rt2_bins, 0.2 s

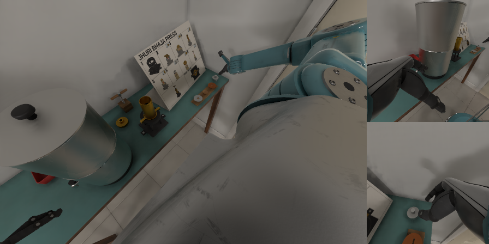R 381 -704 82, 56 -10 -82, -17 -98 0, 18, tips 15 23 124, 15 70 125, 7 43 74. L 312 205 152, -22 -63 -75, -94 33 0, 96, tips 15 12 123, 21 -106 124, 4 -106 125. Base. Camera 128 -52 569, 35 -40 -85, -76 -65 0

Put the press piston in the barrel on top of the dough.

0 141 127 112 128 128 130 205 128 128 128 128 128 128 128 128 128 128 128 128 128 128 128 0 128 128 128 128 128 128 128 128 128 128 128 128
